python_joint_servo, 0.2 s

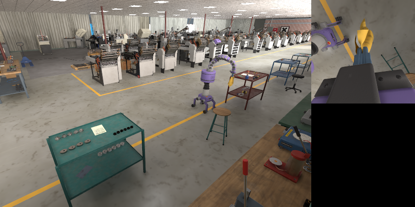R joints -41 13 26 17 -40 22 -68, 582 119 230, 0 1 -100, 100 -1 0, 2. Torso joints 154. Base. Camera 2690 -3234 1256, -77 48 -43, 53 85 0
arm.servo_j([-0.724, 0.234, 0.447, 0.292, -0.703, 0.381, -1.184])
arm.gripper.move(0.002)
torso.move(0.154)
base.move(0.000, 0.000, 0.000)

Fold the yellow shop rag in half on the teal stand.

arm.servo_j([-0.722, 0.234, 0.448, 0.292, -0.704, 0.381, -1.188])
arm.gripper.move(0.000)
base.move(-0.016, 0.058, 0.039)
